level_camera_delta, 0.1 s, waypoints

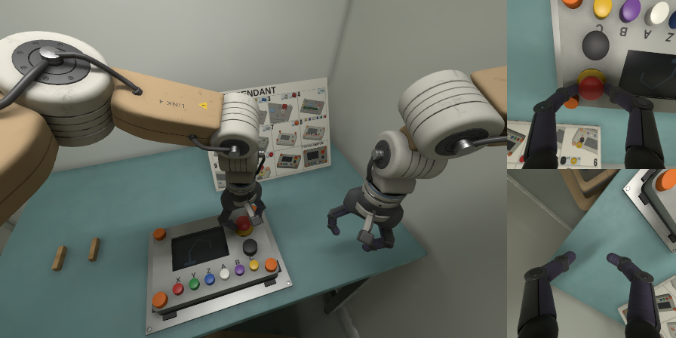R 209 438 219, 0 100 -2, -83 1 56, 48, tips 0 -33 146, 0 32 147. L -26 493 289, 0 100 0, -91 0 -42, 33, tips 0 24 146, 0 -25 146. Base. Camera 569, 0 72 69, 100 0 0

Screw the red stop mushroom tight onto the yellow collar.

R500500500500500500501t500499500i500501500 L500500500500601500486t500478491i500532486 B500500500
